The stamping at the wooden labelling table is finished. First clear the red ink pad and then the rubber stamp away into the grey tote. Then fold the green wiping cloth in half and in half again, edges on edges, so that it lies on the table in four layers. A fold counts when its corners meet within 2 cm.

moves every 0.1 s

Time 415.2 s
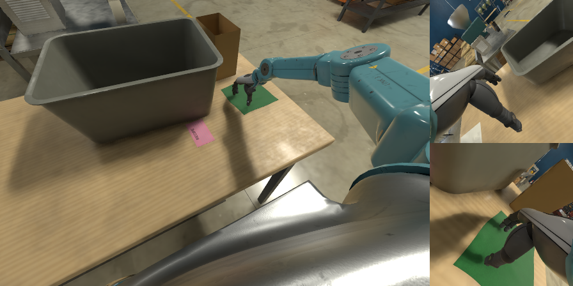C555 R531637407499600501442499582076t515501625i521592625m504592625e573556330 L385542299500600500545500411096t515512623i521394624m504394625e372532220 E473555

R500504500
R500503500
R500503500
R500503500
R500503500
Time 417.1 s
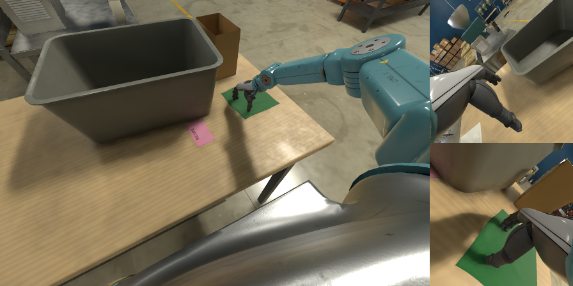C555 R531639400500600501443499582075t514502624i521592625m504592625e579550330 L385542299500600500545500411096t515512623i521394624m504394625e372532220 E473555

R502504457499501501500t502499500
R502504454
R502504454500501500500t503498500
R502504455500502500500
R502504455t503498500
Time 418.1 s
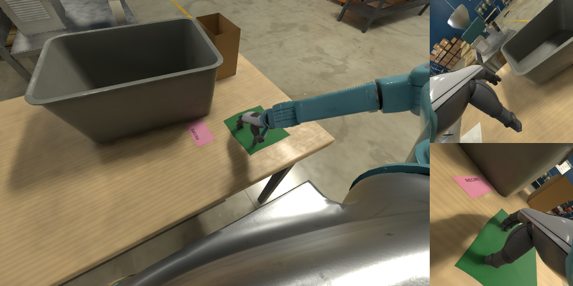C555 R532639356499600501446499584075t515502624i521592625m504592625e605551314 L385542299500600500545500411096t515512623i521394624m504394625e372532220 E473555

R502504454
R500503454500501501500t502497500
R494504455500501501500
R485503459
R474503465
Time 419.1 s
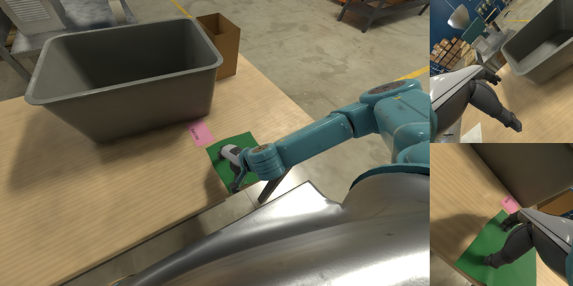C555 R511639319499600501449498586077t516500624i521592625m504592626e591568318 L385542299500600500545500411096t515512623i521394624m504394625e372532220 E473555

R459502480t501501500
R459502480
R460502480
R460502480t500500501m501501500
R460502480
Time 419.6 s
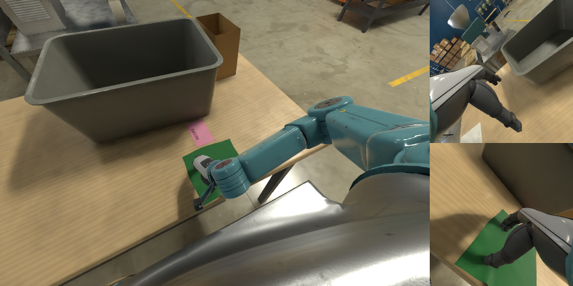C555 R490639309499600501449499586077t516501624i521592625m504593625e568581320 L385542299500600500545500411096t515512623i521394624m504394625e372532220 E473555

R459502480
R459502480t501499500
R461502481t501503500i500497500m500499500
R466502483t501509501i500493501m500497500
R471502486t501515501i500490501m500495500
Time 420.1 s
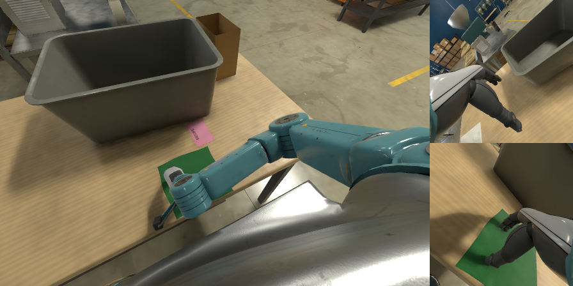C555 R470639300500600501449499586074t514502625i521589626m504592625e546589315 L385542299500600500545500411096t515512623i521394624m504394625e372532220 E473555

R478502490t502512500i500493500m500495500
R484503493t502506500i500498500m500497500
R490503495i500500499m500498500
R494502497t502501500i500499500m500496500
Rt503500500i500499500m500497500
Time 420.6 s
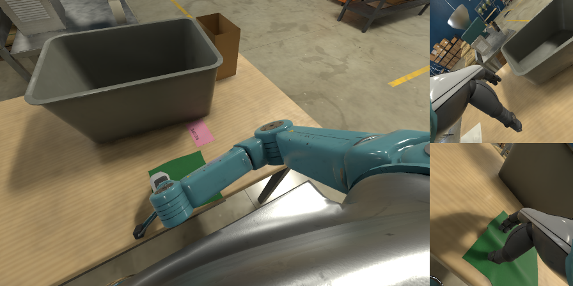C555 R462639296500600501449499586059t513511625i521583626m504586625e538590312 L385542299500600500545500411096t515512623i521394624m504394625e372532220 E473555

hold
Rm500498500
hold
Rt502500500
Rt502499500i500501500m500501500
Rt502495500i500505500m500505500
Rt501491500i500510500m500510500
Rt501490500i500510500m500510500
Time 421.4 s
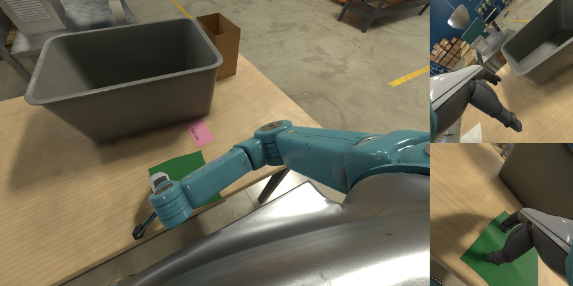C555 R462639296499600501449499586065t514507625i521587626m504587625e538590312 L385542299500600500545500411096t515512623i521394624m504394625e372532220 E473555

Rt501491499i500507499
Rt501493499
Rt501494499
hold
Rm500502500
R500502500
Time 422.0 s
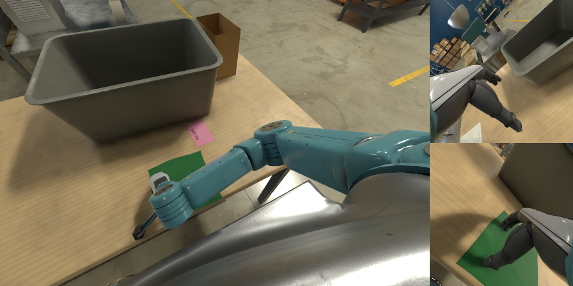C555 R462639296499600501449499586082t515497624i521594625m504594625e538591312 L385542299500600500545500411096t515512623i521394624m504394625e372532220 E473555

Rt500499500m499502500
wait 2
Rt501500500
hold
Rt501501500m500503500
Rt501501501
L500501501
Rt501501501m500502501 L504503502501500497500
L510507505502500492500
Rt501502500 L518511507502500487500e499503497
R501502500i500497500m500499500 L526514510503499480500e499504496
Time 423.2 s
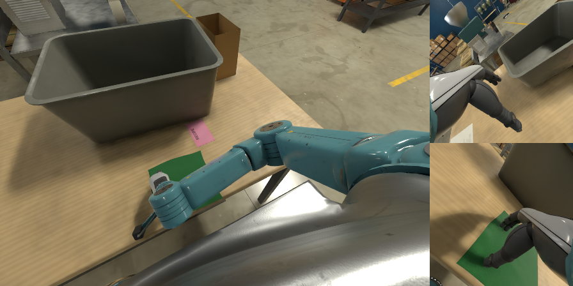C555 R462639296499600501449499586081t515498625i521594625m504595626e538591312 L389544300508600502545498411096t515512623i521394624m504394625e371533220 E473555

Rt500506501i500494501m500498500 L534516511503497473500e499506496
Rt500510501i500491501m500495500 L542517511503495466500e499511496
Rt500508501i500494501m500496500 L548514510501492459500e498512492
R500502501t500504500i500499500m500498500 L550509509498489452500e498512490
Rm500499500 L548502509494485446500e499511491
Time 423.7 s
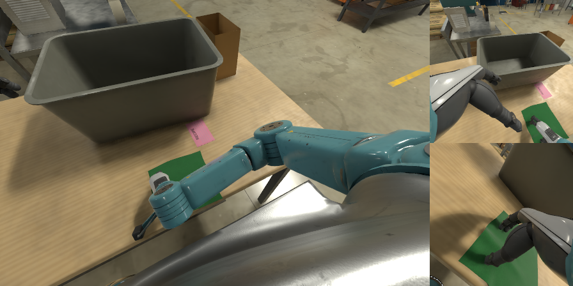C555 R462639296499600501449499586071t515502625i521586626m504591625e538591312 L415550306568573509544469416096t515512623i521394624m504394625e371538217 E473555

Rt500501500 L542495509490481440500e499512489
Rt500501500 L532489511484477436500e499513488
L517487515479473432500e500514489
Rt501500500 L499489520474471430500e500513488
Ri500501500 L482496522470469430500e500512486
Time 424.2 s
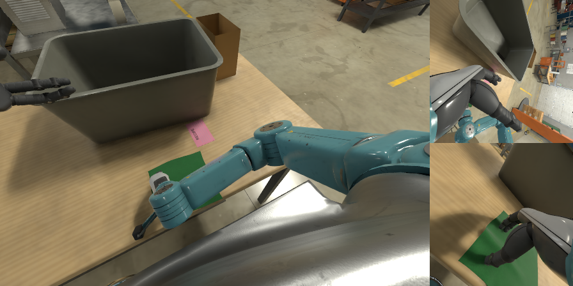C555 R462639296499600501449499586072t515502625i521588626m504591625e538591312 L429542314588477542501414449096t515512623i521394624m504394625e370544211 E473555

L466509523468467430500e500510485
L455524521467466432500
Rt500499500 L448540515466466435500
L447553507467466438500
L449563498469466443500
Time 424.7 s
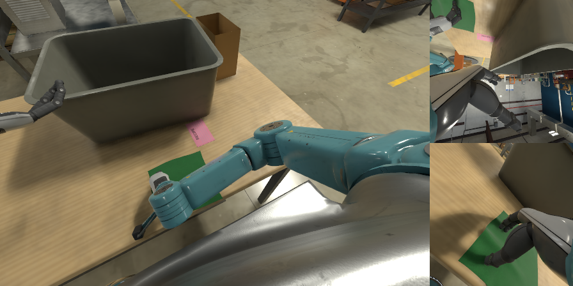C555 R462639296499600501449499586073t515501625i521588626m504590625e538590312 L402556325493466594423442473096t515512623i521394624m504394625e371549204 E473555

L456568488472467449500
L463567481475469456500
L471562476478471463500
L479553475481475471500
L486543476485480478500
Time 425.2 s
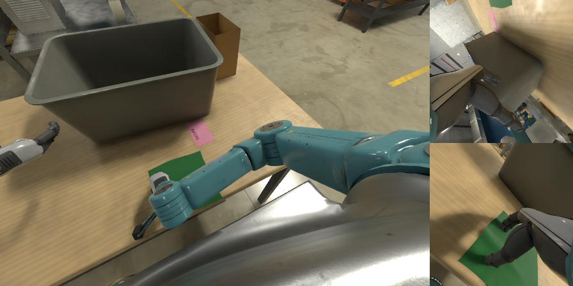C555 R462639296499600501449499586073t515501625i521588626m504590625e538590312 L382592315442532575419488442096t515512623i521394624m504394625e372552199 E473555

L491531481489485484500
L496518488493491490500e500498499
L499508495497496496500e499496501
Le500499502
hold
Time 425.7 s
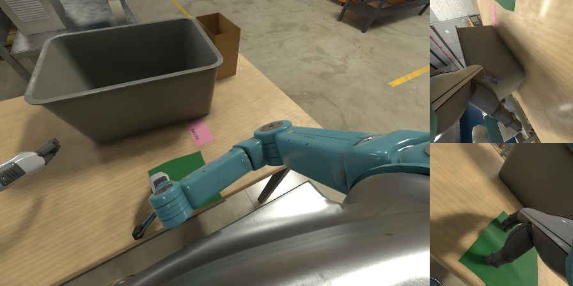C555 R462639296499600501449499586073t515501625i521588626m504590625e538590312 L379602309438550561428494431096t515512623i521394624m504394625e372552198 E473555

L500500500
Rt500501500 Lt500499500i500501500m500502500
R501496500t500506500i500496500m500498500 L504501500499498498500t500493501i500507501m500507500
R501488500t501513501i500492500m500496500 L510502500499496495500t500489501i500512501m500512500
R505482504500500501500t501519499i499488499m500494499 L516504501499494492500t500485501i500514501m500512500
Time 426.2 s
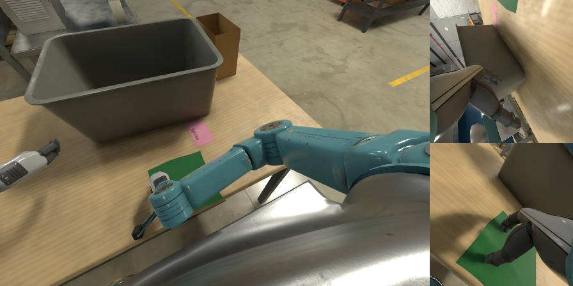C555 R462637296499600501449499586065t515506625i521585626m504589625e538590312 L381602308438552559429496430090t515506624i521402625m504400625e372553199 E473555

R511481508499500502500t501517499i499489499m500493499 L521506500498492490500t500487500i500512500m500512500
R515487511499501502500t499495499i500500499m500497500 L522506500498492490500t500488500i500511500m500512500
R510495507t499495500i501498500m500494501 L514503500499495494500t500487500i500511500m500512500
Rt499500500i501494501m500490501 Lt500487500i500512500m500512500
Rt500511500i500489500m500488500 Lt500489500i500512500m500512500
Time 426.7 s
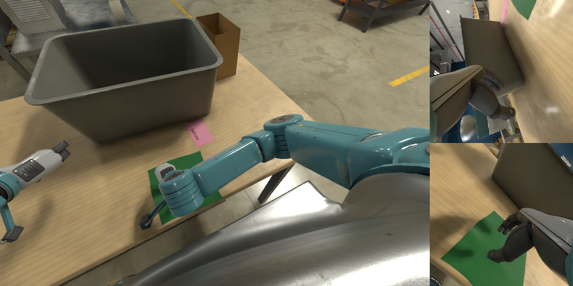C555 R467631299497600500450499586048t515514625i521575625m504579626e544588315 L389605308440561551437502423051t515486624i521421626m504419625e372556202 E473555

R500500500t500512500i500493500m500488500 Lt500490500i500512500m500512500
Rt500510500i500494500m500494500 Lt500491500i500506500m500511500
Rt500504500i500497500m500495500 Lt500493500i500506500m500505500
Rt500500499i500499500m500499500 Lt500497500m500504500
Rt501507498i500494499m500495499 Lm500501500
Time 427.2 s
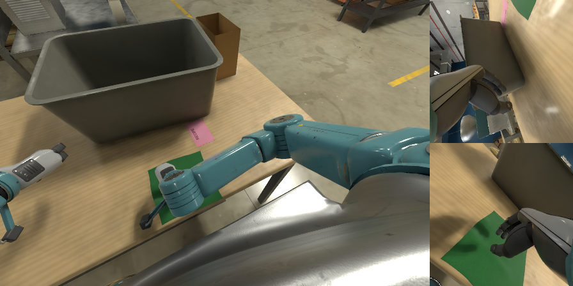C555 R467631299497600500450499586026t515526624i521566625m504567625e544588315 L389605308440561551437502423026t515474625i521433626m504433625e372556202 E473555

R502500501t500501500i500499500m500499500 L502501500500499499500
R507500505499500501500t500506499i500496499m500498499 L507502499499497497500t500499500
R514500510t499498501i500503500m500501500 L513504499499495494500m500501500
R521500515499501502500 L519505499499493491500
R524500517499501503500 L524507499498491488500t500499500
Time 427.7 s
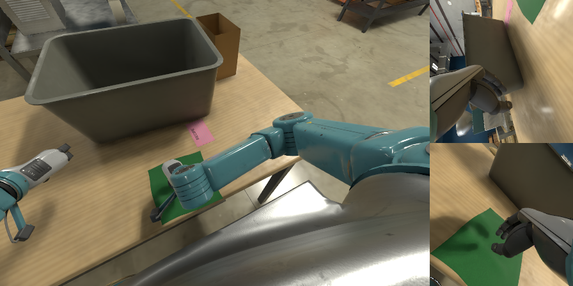C555 R472631303495600499450499587021t515529624i521565625m504566625e552587317 L394606308442567547442506419024t515473625i521434626m504434625e373559204 E473555

R525499518498501503500 L528508499498489487500
R526499518498500502500e536486507 L529509499498488486500
R526500518498500502500e536484506 L531509499497488485500
R524501518499501502500 L531509499497488485500
R521503515499501502500 L531509498498487485500
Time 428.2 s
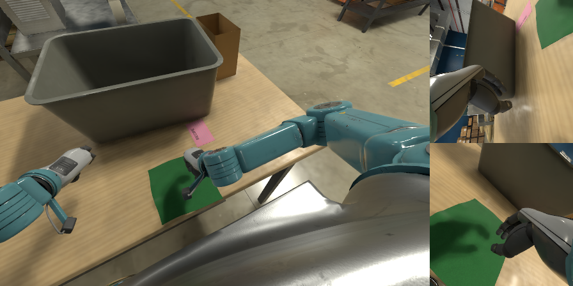C555 R485631312491599496451499587023t515528624i521566625m504566625e570581319 L410612306453582532464515408023t515473625i521434626m504434625e377568213 E473555

R517507511 L530509497498487485500
R510510507499500501500 L530508498498488486500
R505512504 L531509498497488486500
R502510502 L531509497497488486500e515518517
R501508500 L531508497498487486500e515517516
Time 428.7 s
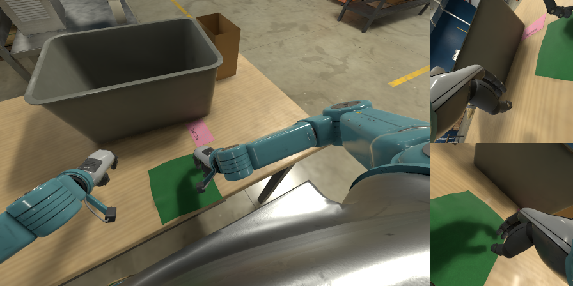C555 R490636316489599495451499587023t515528624i521566625m504566625e578580318 L427617304471594519490516402023t515472625i521434626m504434625e384579222 E473555

R500505500 L531508497498487485500
R500504500 L530509497497487485500
L530509496497488486500
L531509496497488486500
L531510496497487486500
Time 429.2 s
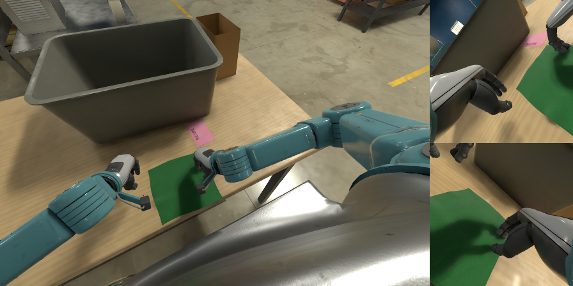C555 R490638316489599495451499587023t515528624i521566625m504566625e578580317 L444621302493599510517511402023t515472625i521434626m504434625e394589228 E473555

L530512496497487487500
L526515497497489489500
L521518497498491491500
L512522498499495494500
L505523499
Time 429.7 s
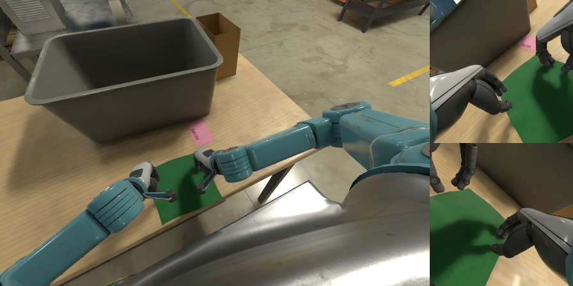C555 R490638316489599495451499587023t515528624i521566625m504566625e578580317 L457630300511599505536501407023t515472625i521434626m504434625e405598228 E473555

L501520500500500499500e501502496
L501515500
L500510500
L500506500
hold
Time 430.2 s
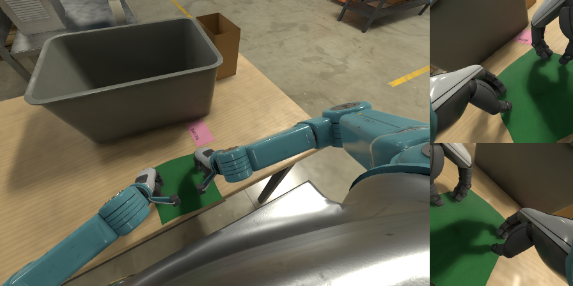C555 R490637316489599495451499587023t515528624i521566625m504566625e578580317 L457637300511599505536501407023t515472625i521434626m504434625e405599226 E473555

L500501500
hold
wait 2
R499502500 L499502500
R498504501 L499504501499499501500
R499505500 L500505501
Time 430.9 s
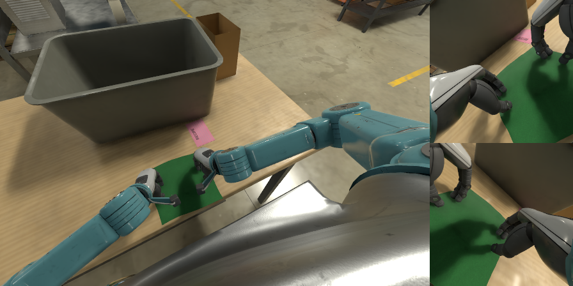C555 R490638316489599495451499587023t515528624i521566625m504566625e577580317 L457638300511599505536501407023t515472625i521434626m504434625e406599226 E473555

R500506500 L501505501500500500500
R500506499 L501506500
R500506499499501500500 Lm500498501
Rt501500500m500501501 L500505499
R501505500
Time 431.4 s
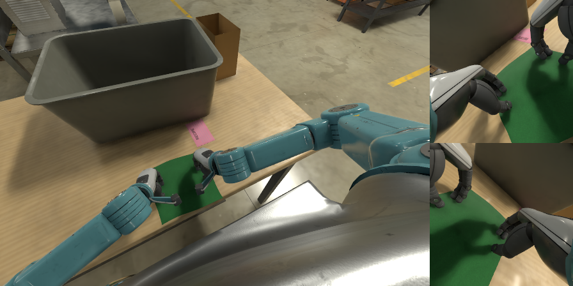C555 R489639316489599495452499588023t514528624i521566625m504565624e577581317 L457639301511599505536501407023t515472624i521434626m504435625e406599226 E473555

Rm500501502
Lm500498501
Rm500502502
Rt501500500 Lm500497501
Rt501504500i500497500m500498501 Lt500496500i500505500m500502501
Rt500505500i500496500m500497501 L500504500t500495500i500506500m500504501
Rm500496501 Li500506500
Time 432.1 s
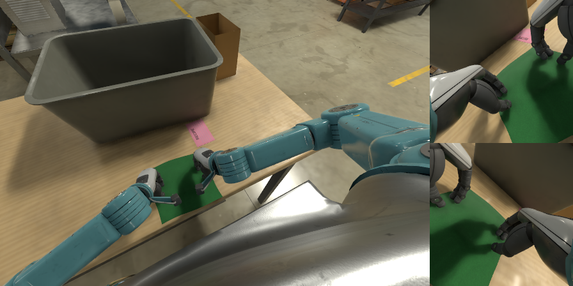C555 R490639316488599495452498588018t515530624i521564625m504563624e577581317 L457639301511599505536501407018t515470625i521438626m504436625e406599226 E473555

R501504499t500504500i500496500m500497501 Lt500495500i500506500m500505500
Rt500504500i500496500m500497501 Lt500495500i500506500m500505500
Rt500504500i500496500m500497501 Lt500495500i500506500
Rt500504500i500496500m500497501 Lt500495500i500507500m500504501
Rt500505500i500496500m500497501 L500505499t500495500i500507499m500504501
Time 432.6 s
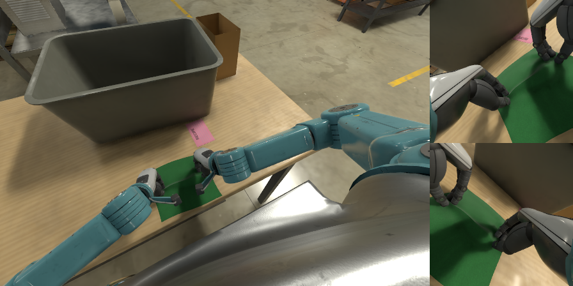C555 R490639316489599495452499588006t516535624i521558625m504556624e577581317 L457639301511599505536501407003t515463625i521447626m504444625e406599226 E473555

Rt500505500i500496500m500497501 Lt500495500i500507499m500504501
R501505499t500505500i500496500m500497501 Lt500494499i500505498m500504500
Rt500505500i500495500m500497501 L500505499t500499499m500505500
Rt500506500i500495500m500497501 Li500503499m500505500
R501505500t500507500i500495500m500502501 L500504498m500505500
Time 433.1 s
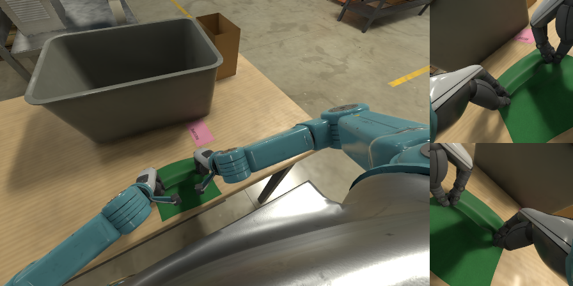C555 R489639316488599495452499588000t516540626i521552626m505551625e577581317 L457639301511599506536501407000t515465625i522451625m504450625e406599226 E473555

Rt500507499i500495499 Lt500495499i499504499m499500500
R502504500t500511496i499493497m500497499 L500505498t501483495i498510496m500502498
Rt502523491i498485494m500491497 L500505499t502473490i497517492m500506496
Rt503533485i497479490m500487495 Lt504468486i497521489m501508495
hold
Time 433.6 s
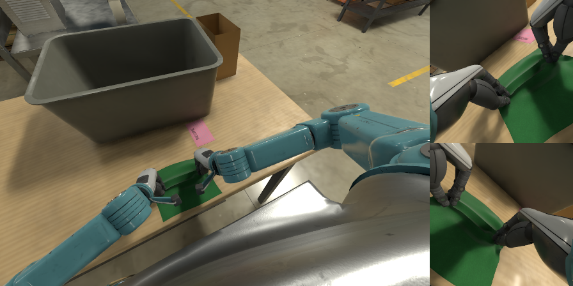C555 R490639316489599495452499588000t514545624i523548625m504548624e577581317 L457639301511599505536501407000t516463625i522451625m504450624e406599226 E473555

R501504500 Lt503469486m501508496
hold
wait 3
R502499500501500500500 L499499499501500501500
R502494500502500501500 L499494499502500501500
R501484501504500502500 L499485500504500502500
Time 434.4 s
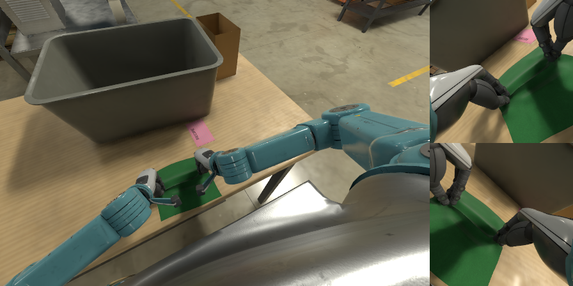C555 R490638316488599496452498588000t512549623i521547625m502548624e578581317 L457638300510599506536502407000t515462624i522450625m504453623e406599226 E473555

R500476502506500503500 L499476501506500503500t503477490i497517492m500503498
R498470504509500504500 L497469503509500504500t502485495i497512495m500501500
R496467507510500504500e499493505 L494466507510500505500t502486495
R492467512511500505500e496492507 L491467511511500505500
R489470516512500505500t503494501i500503501m502503501e494493507 L489470516511500505500m500501500
